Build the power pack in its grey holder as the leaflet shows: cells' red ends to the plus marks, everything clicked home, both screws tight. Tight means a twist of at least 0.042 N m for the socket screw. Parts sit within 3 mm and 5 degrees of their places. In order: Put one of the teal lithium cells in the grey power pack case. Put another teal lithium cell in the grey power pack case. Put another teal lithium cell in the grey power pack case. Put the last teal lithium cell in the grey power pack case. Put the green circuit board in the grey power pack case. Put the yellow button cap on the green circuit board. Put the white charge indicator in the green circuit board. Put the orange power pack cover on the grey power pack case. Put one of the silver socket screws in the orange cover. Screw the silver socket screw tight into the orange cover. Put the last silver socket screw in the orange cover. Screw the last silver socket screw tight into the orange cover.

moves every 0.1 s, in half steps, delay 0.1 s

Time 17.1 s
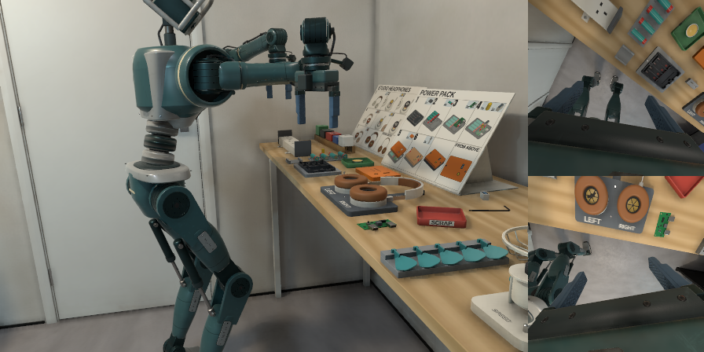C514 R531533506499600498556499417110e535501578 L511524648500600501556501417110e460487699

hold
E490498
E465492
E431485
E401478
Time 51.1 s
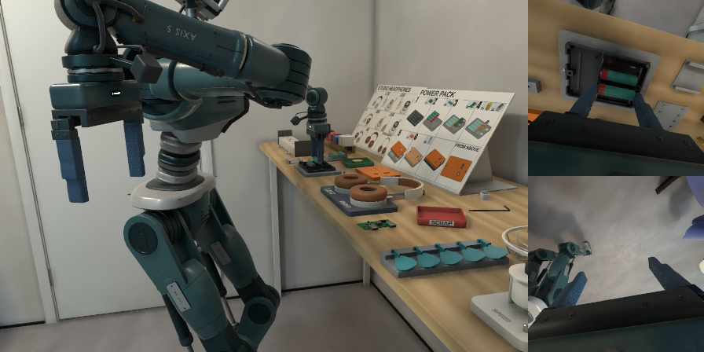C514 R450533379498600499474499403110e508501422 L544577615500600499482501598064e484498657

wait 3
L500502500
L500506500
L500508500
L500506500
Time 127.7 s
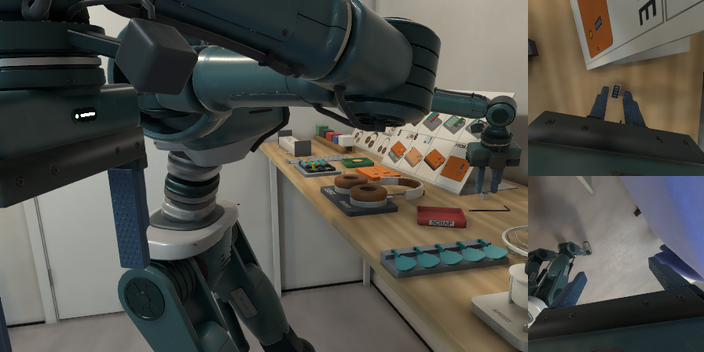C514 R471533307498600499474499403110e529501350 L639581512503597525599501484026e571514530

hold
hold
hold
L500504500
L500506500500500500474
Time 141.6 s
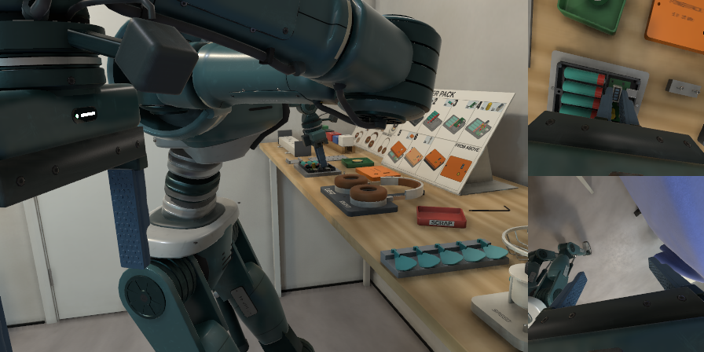C514 R471533307498600499474499403110e529500350 L546580604525597505518500402013e468498579

L500496500
hold
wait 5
L500500500
L500502500500500500515
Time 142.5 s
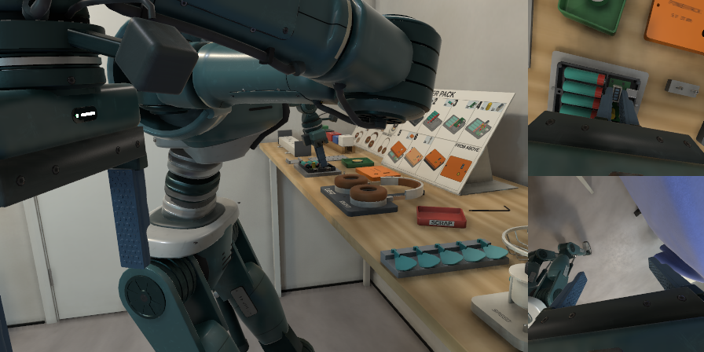C514 R471533307498600499474499403110e529500350 L546580604525597505518500402013e468498579

L500502500500500500504
hold
hold
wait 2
Re501508498 Le494512498
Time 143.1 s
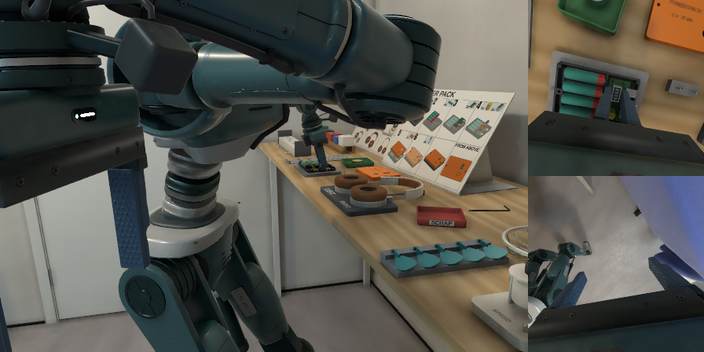C514 R471533307498600499474499403110e529500350 L546580604525597505518500402017e468498579

L499490502
L497476501499500504500
L498460499501502504500
L501456496501504504500
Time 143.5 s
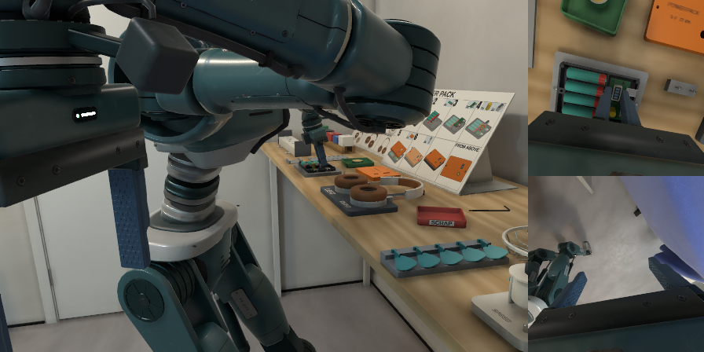C514 R471532307498600499474499403110e529501350 L546578604524597504518500402017e467498579

L510456495499512504500
L520462490498522506540
L530478487500530506540
L532494485501534504540
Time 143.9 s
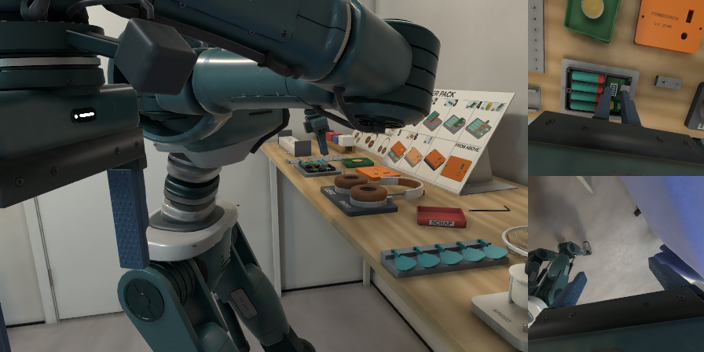C514 R471533307498600499474499403110e529501350 L548570603522598503512500401017e468495579

L532502485499536504540
L530502485501536504540
L532500485501536504540
L530500487501536504540
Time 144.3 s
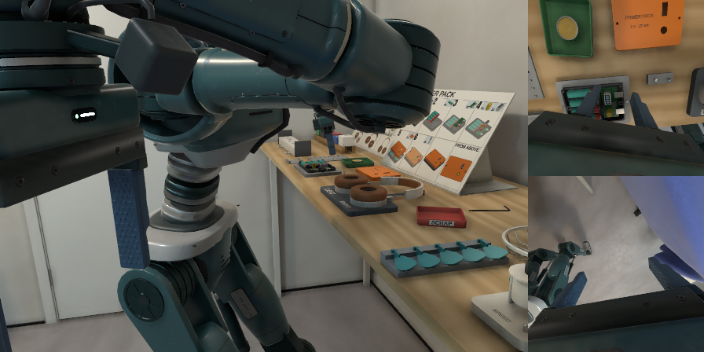C514 R471533307498600499474499403110e529501350 L555568600518598497484500401057e475496582

L530500485501536503540e533514509
L530500485503534503535
L532500485503536503500
L532500487503536505500
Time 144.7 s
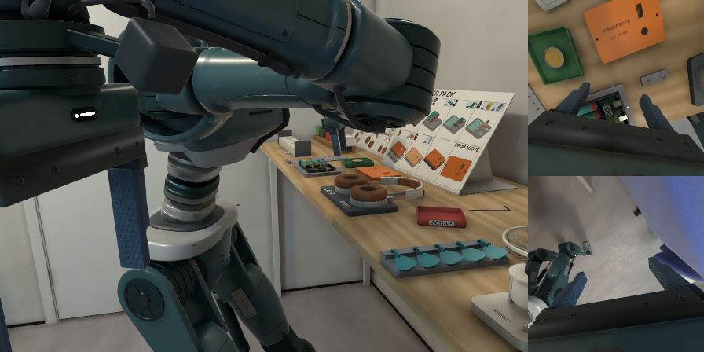C514 R471533307498600499474499403110e529501350 L562568597514599494459500409093e483498583

L532500487503536505500
L532500487503536503500
L532500487503534503500
L530500487503534503500
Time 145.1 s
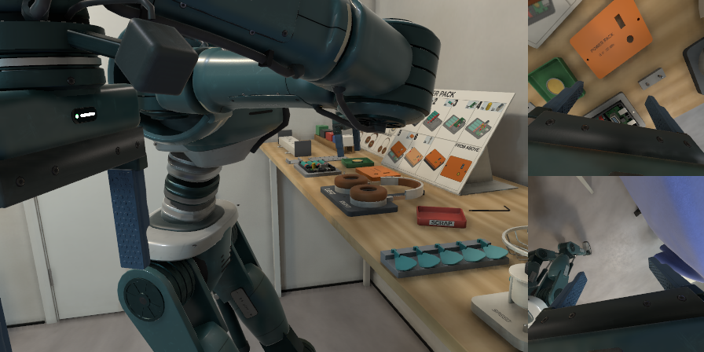C514 R471533307498600499474499403110e529501350 L569568594509599493437500422110e491498585

L532502485503536503500
L532502487504536501500
L532500487504536501500
L532500487504536501500
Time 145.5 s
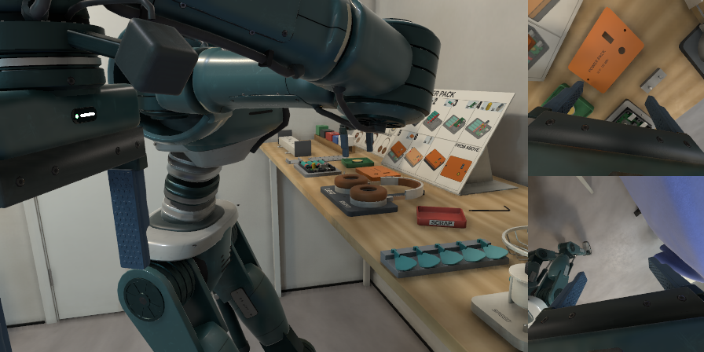C514 R471533307498600499474499403110e529501350 L576569591505600493419500441110e499498585

L532500487504536501500
L532502487504536501500
L534514488506532502500
L533530490506528502500
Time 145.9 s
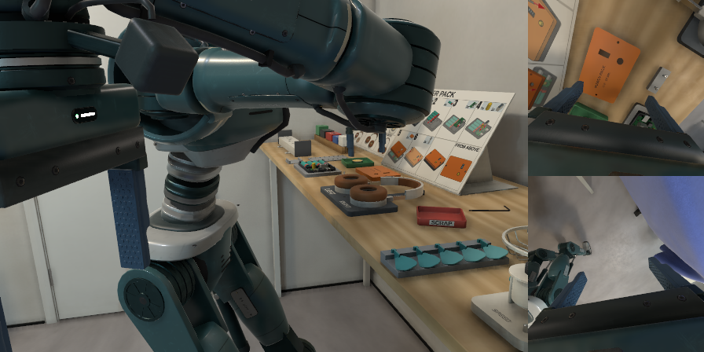C514 R471533307498600499474499403110e529501350 L581569589503600495408501461110e507499585

L527542494504520501500
L520546498504512501500
L513540500504506499500
L511530499504504499500
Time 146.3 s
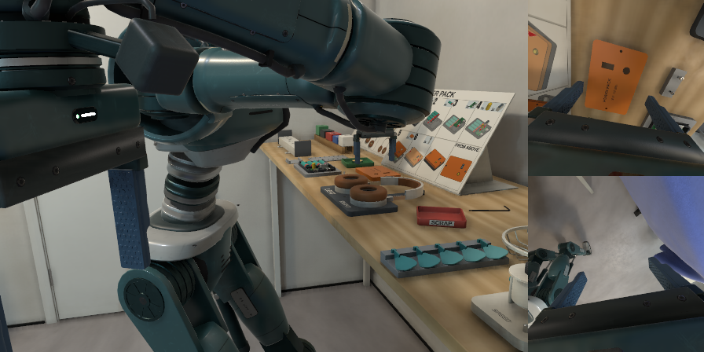C514 R471533307498600499474499403110e529501350 L588575587501600497402500478110e515500583

L506516500
hold
hold
hold
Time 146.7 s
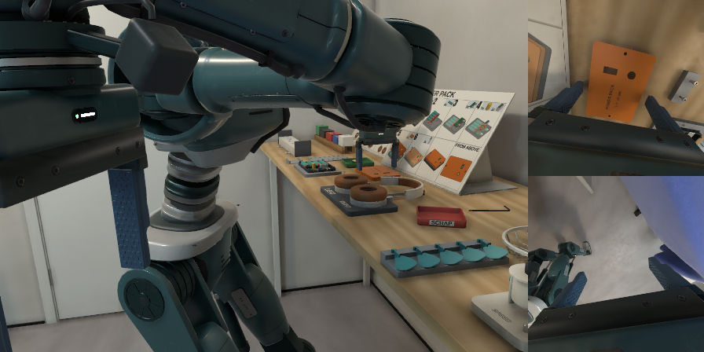C514 R471533307498600499474499403110e529501350 L589580587501600500402501481110e518501583

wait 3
L500504500
L500510500
L501516498
L501518498
L501516498
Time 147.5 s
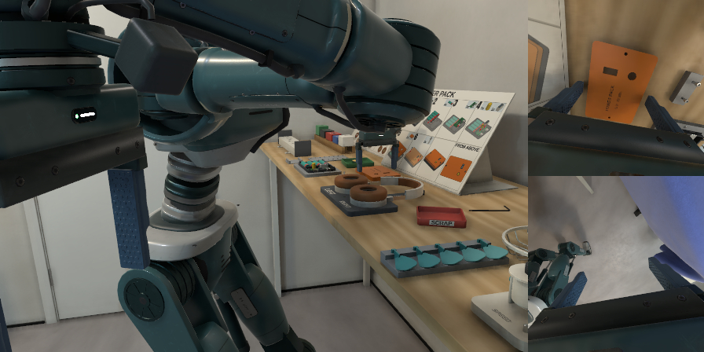C514 R471533307498600499474499403110e529501350 L590582587501600500402501481110e518501582

L501512498500498500500
L501506498
hold
hold
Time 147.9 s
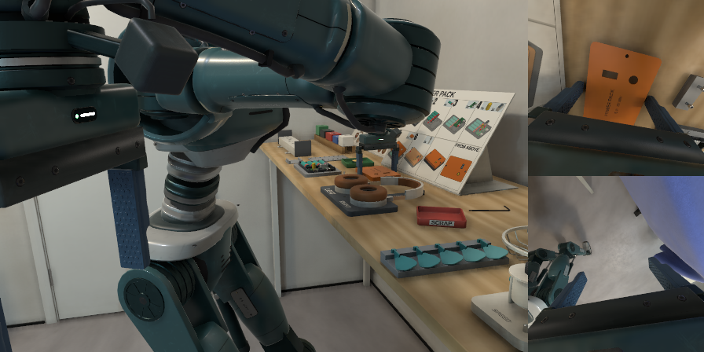C514 R471533307498600499474499403110e529501350 L590585586501600500402501480110e519501582

L500500500500500500460
L500500500500500500460
L500500500500500500460
L500500500500500500460
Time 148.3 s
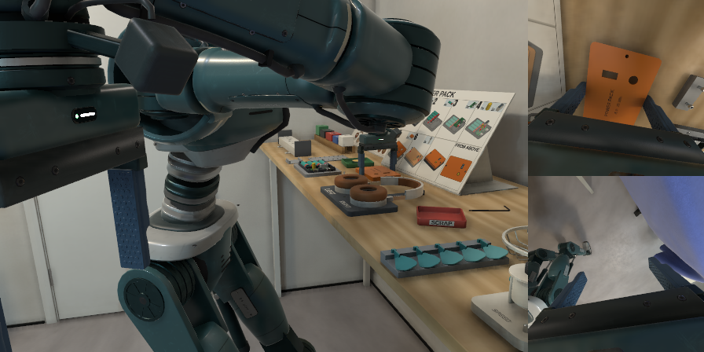C514 R471533307498600499474499403110e529501350 L590585586501600500402501480098e520501582

L500500500500500500490
L500500500500500500490
L500500500500500500490
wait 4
L500490500
L498478499
L498464499
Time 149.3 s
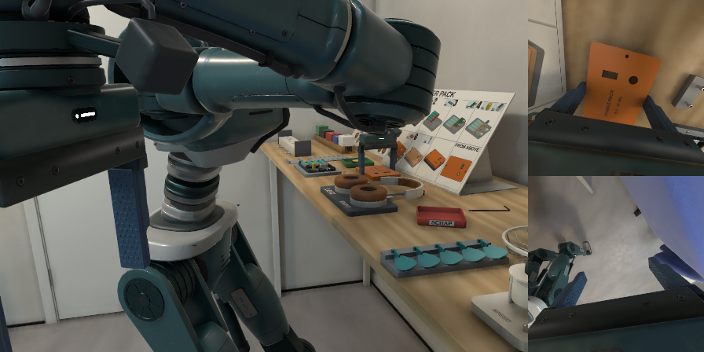C514 R471533307498600499474499403110e529501350 L590583586501600500402501480097e519501582

L497454501
L485446506
L466448512e454496512
L445466520500502500500e439498513
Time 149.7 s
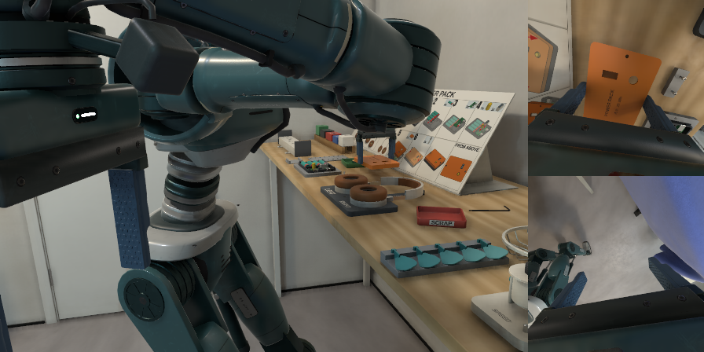C514 R471533307498600499474499403110e529501350 L588575587501600500402501480097e515500583

L430486525
L423498527
L421500528
L422500527
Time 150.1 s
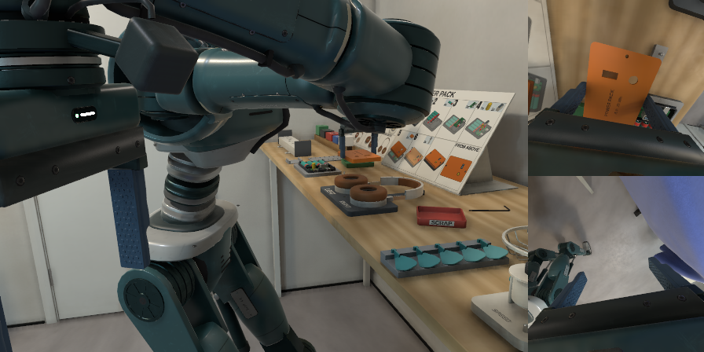C514 R471533307498600499474499403110e529501350 L573571592501600500402501481097e501499585

L421500528e430492496
L422500527e433494492
L427500524499502502500e438494490
L436500521e444496490
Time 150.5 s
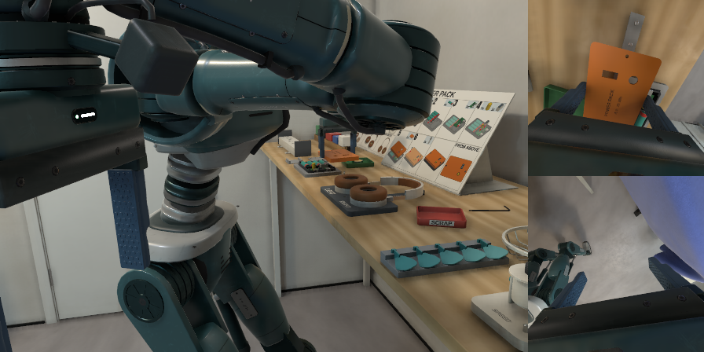C514 R471533307498600499474499403110e529501350 L557571598501600500402501481097e486497584

L447500518
L463500515500500500500
L473502512
L485500506
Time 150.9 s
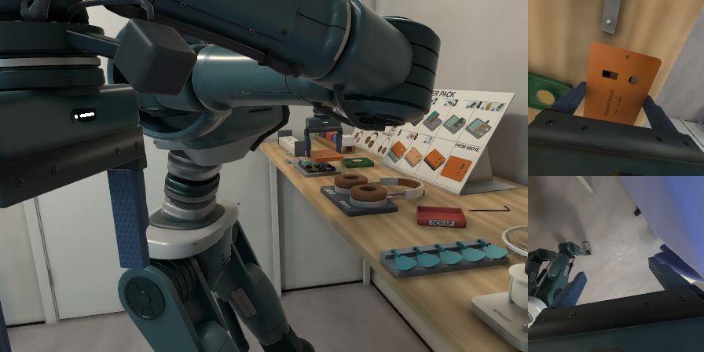C514 R471533307498600499474499404110e529501350 L547571601501600500402501482097e477496582

hold
hold
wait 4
L498500506
L496500513
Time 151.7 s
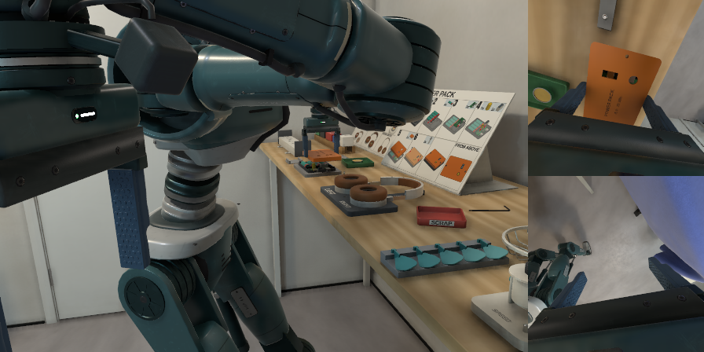C514 R471533307498600499474499403110e529501350 L546571602501600500402500482097e475496582

L493500521
L491502527
L487508532
L487512534500498500500
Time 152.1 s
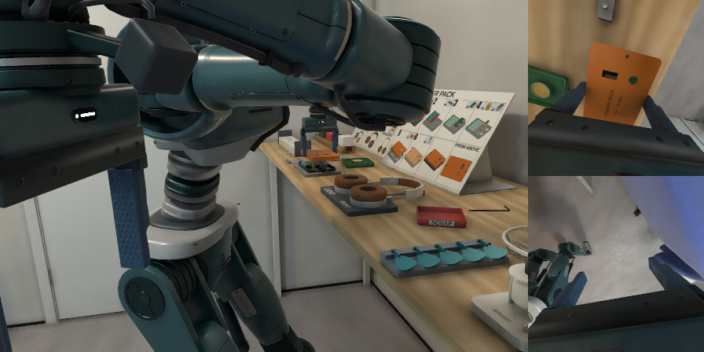C514 R471533307498600499474499403110e529501350 L544571605501600500402500482097e475496582

L492520525
L496524513
L499522504
L499516502
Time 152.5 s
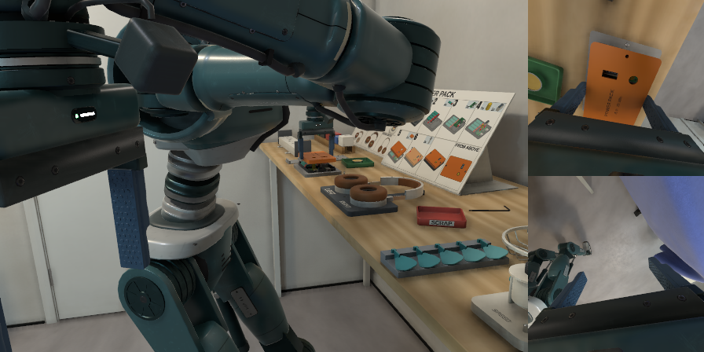C514 R471533307498600499474499403110e529501350 L542575610500600499402500481097e476497582

hold
hold
hold
L500500500
hold
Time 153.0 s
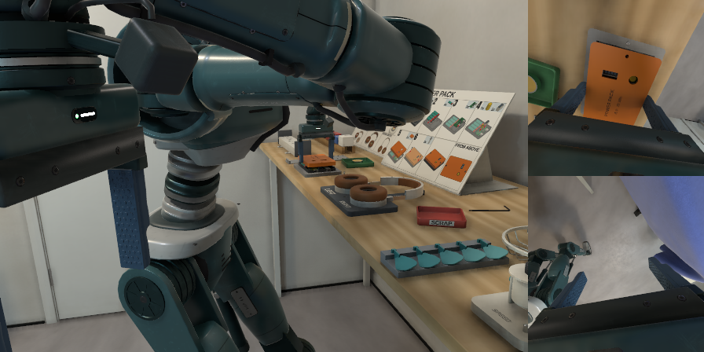C514 R471533307498600499474499403110e529501350 L542577611501600500402500481097e477497582

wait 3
L501502498
L501504498
L500506500
L500506500
L500506500
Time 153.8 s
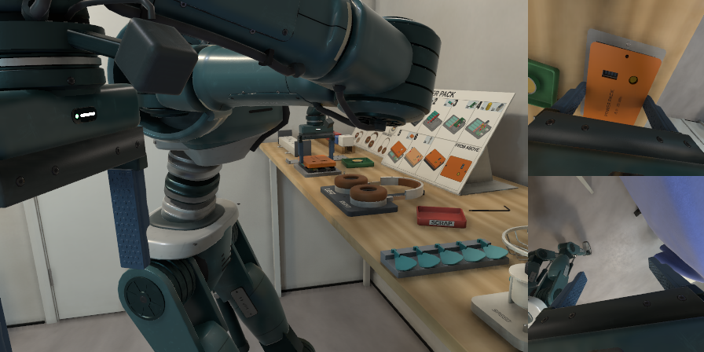C514 R471533307498600499474499403110e529501350 L542578611501600500402500481097e477497582

L500506500
L500504500
L500504500
L500504500
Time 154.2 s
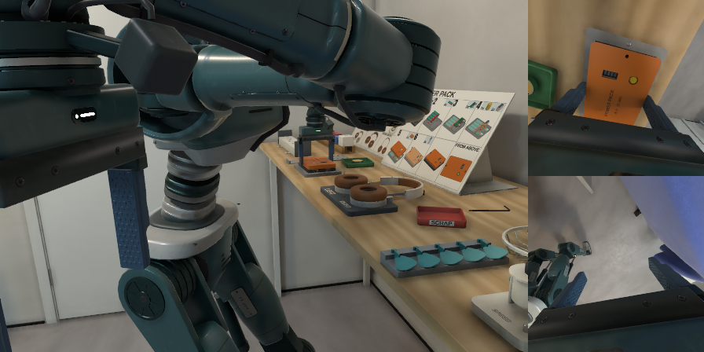C514 R471533307498600499474499403110e529501350 L542579611500600500402500481097e477497582

L500506500
L500506500
L500506500
L500500500
hold
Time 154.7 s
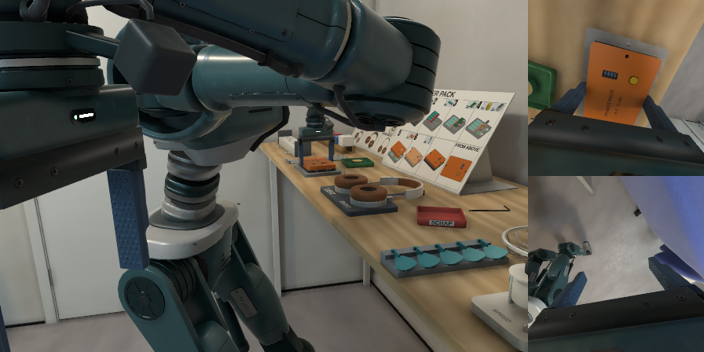C514 R471533307498600499474499403110e529501350 L542580611501600500402501481097e478498582

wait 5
L500502500
L500504500
L500506500
hold
L500508500
L500510500
L500512500
L500514500
L500516500
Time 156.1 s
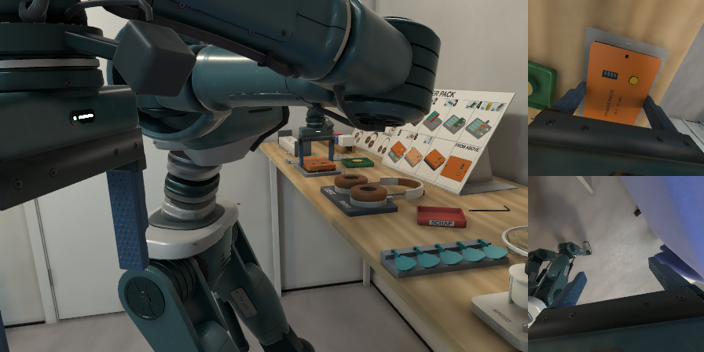C514 R471533307498600499474499403110e529501350 L542580611501600500402501481097e478498582

L500518500
L500520500
L500522500
hold
L501504503
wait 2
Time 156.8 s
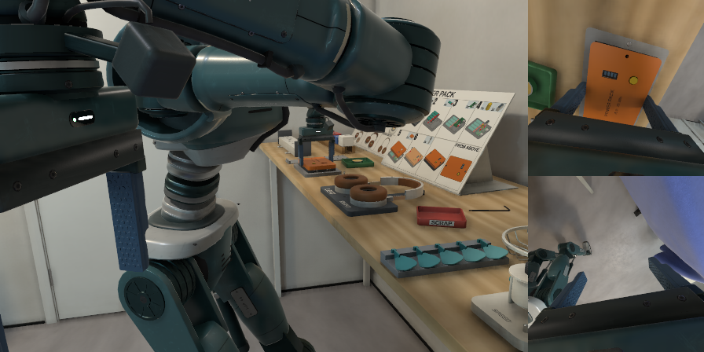C514 R471533307498600499474499403110e529501350 L542580611501600500402501481097e478497582

L500504500
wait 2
L500502500
hold
L500500500
hold
L500498500
hold
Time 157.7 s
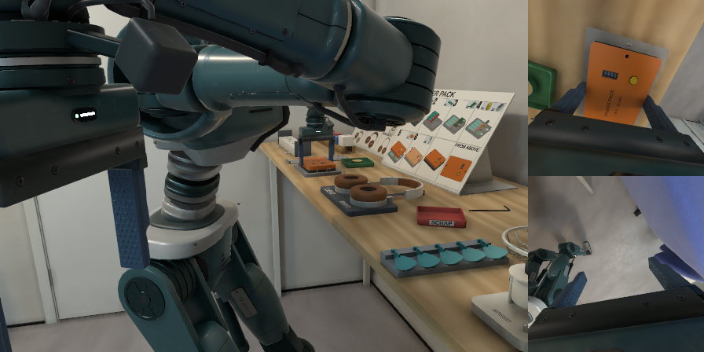C514 R471533307498600499474499403110e529501350 L542580611501600500402501481097e478497582

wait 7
L500498500
L500496500
L500494500
L500494500
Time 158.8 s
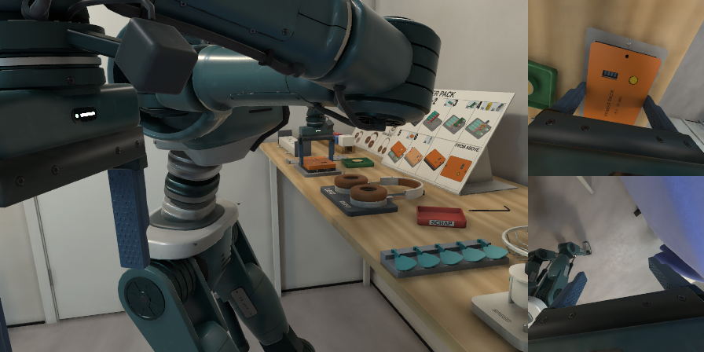C514 R471533307498600499474499403110e529501350 L542579611500600500402500481097e478497582

L500494500
L498494499
hold
hold
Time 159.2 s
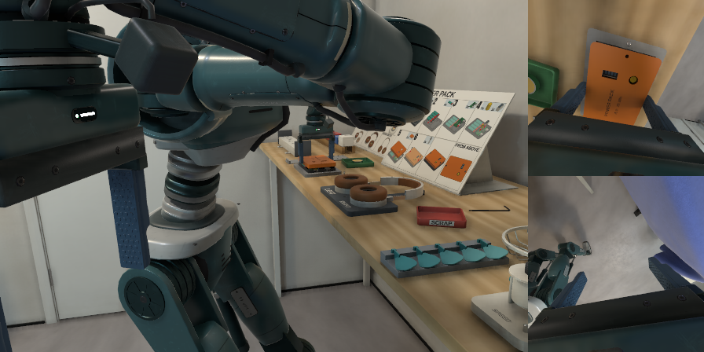C514 R471533307498600499474499403110e529501350 L542578611501600500402501481097e477497582

hold
L500502500
L500504500
L500506500
L500506500
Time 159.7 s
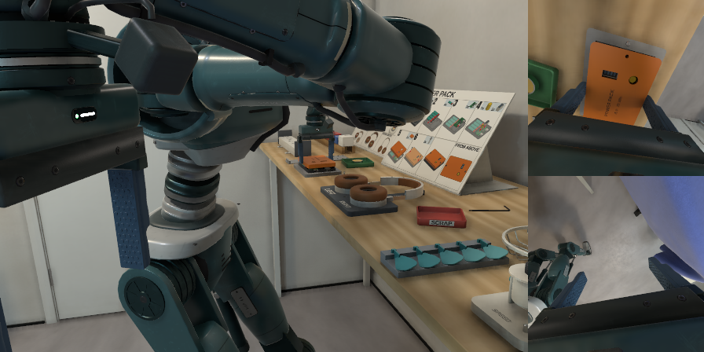C514 R471533307498600499474499403110e529501350 L542578611500600500402500481097e477497582

L503506499
L501508498
L500508500
L500506500
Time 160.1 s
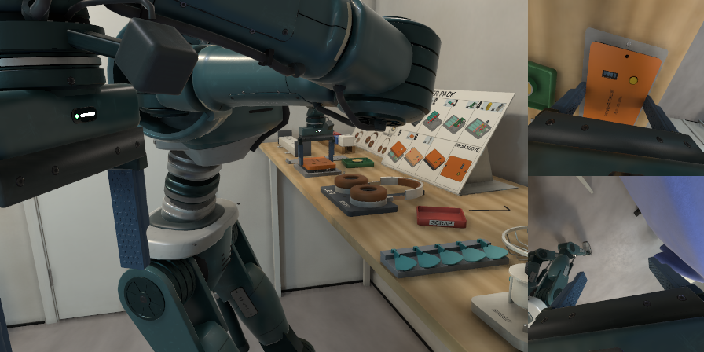C514 R471533307498600499474499403110e529501350 L542580611501600500402501481097e478497582

L500508500
L500510500
L500514500
L500516500
L500518500
L500522500
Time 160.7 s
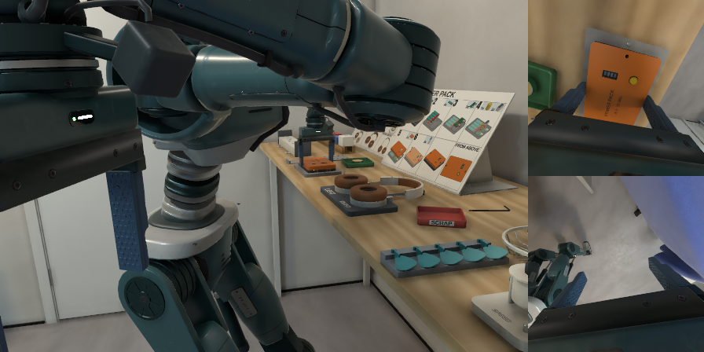C514 R471533307498600499474499403110e529501350 L542580611501600500402501481097e478497582

L500524500
L499526502
L499530502
L500532500
L500532500
L500532500
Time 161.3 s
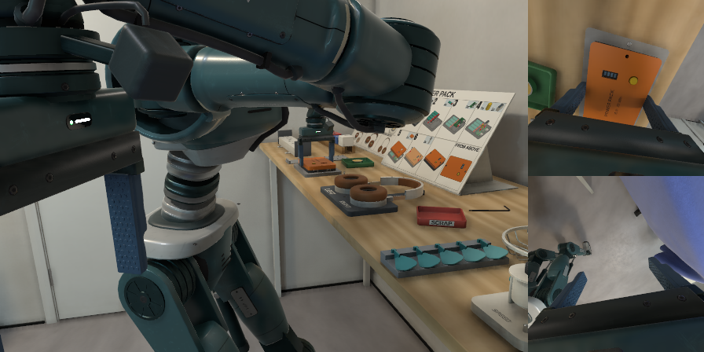C514 R471533306498600500474499403110e529501350 L542580611501600500402501481097e478497583

hold
hold
hold
L499524502
L499516502
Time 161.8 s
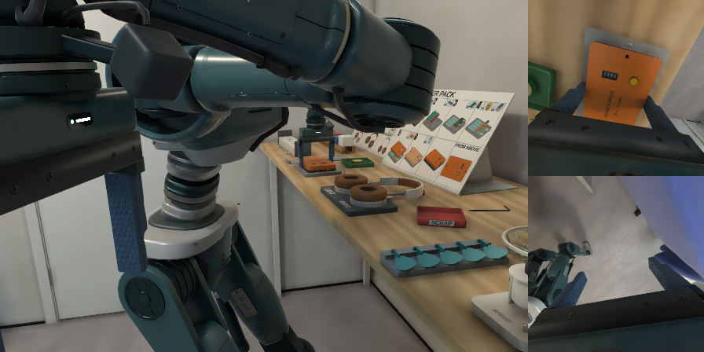C514 R471533306498600500474499403110e529501350 L542580610501600500402501481097e478497583

L499510502
L500506500500500500514
L500504500500500500511
hold
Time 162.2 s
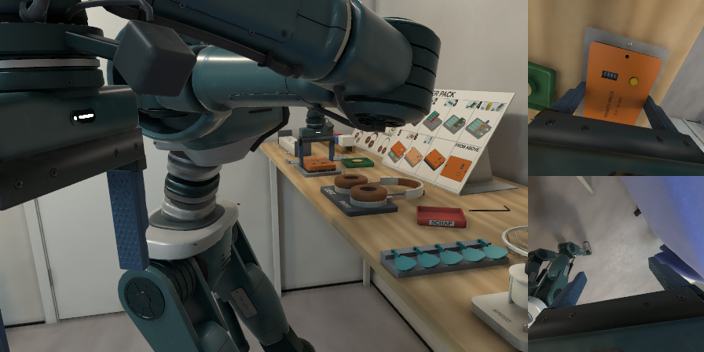C514 R471533307498600499474499404110e529501350 L542581611501600500402501481102e478497582

hold
hold
hold
L500490500
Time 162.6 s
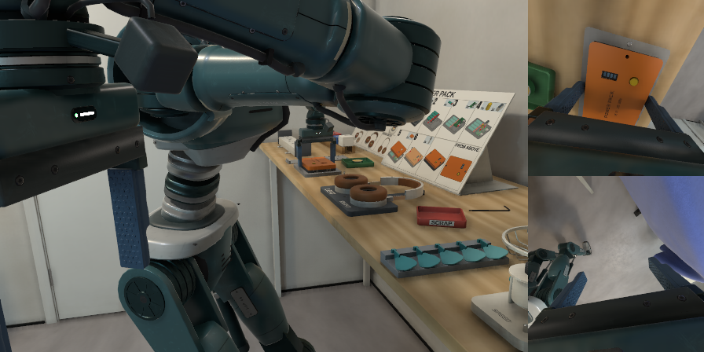C514 R471533307498600499474499403110e529501350 L542581611501600500402501481108e478497582

L500476500
L498460499
L500452500500498500500
L505460491500488500500
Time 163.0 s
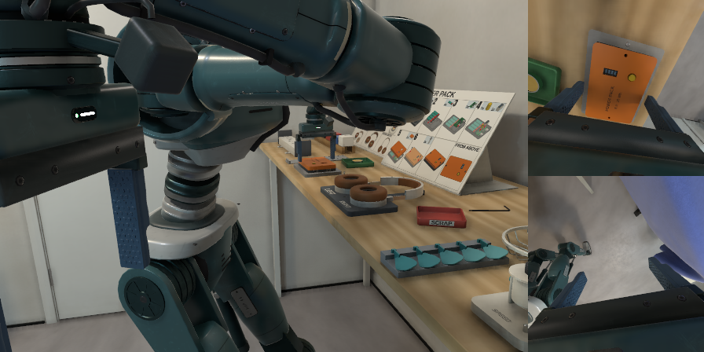C514 R471533307498600499474499403110e529501350 L542575610501600500402501481108e477496582

L511474480500476500460e496498499
L515488473500468500460e500502500
L516496472498464499460
L516500472500462500500
